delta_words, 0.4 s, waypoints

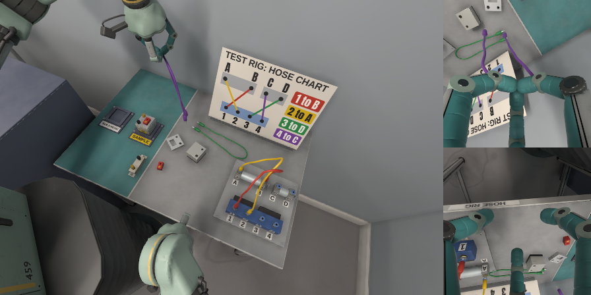R -73 635 44, -7 97 22, -59 -22 78, 65, tips 0 -40 146, 35 20 147, -36 21 147. L -135 384 490, 13 98 16, -89 4 46, 2, tips 0 9 134, 9 -3 134, -8 -5 134. Base. Camera 765, 8 88 47, 100 -9 0

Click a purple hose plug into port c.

R left 2 up 1 away 1 tipaway 0 close 1t500500500i500500500m501500500 L left 2 away 2 tipaway 0 close 2t500493495i491504493m510507492 B514474517
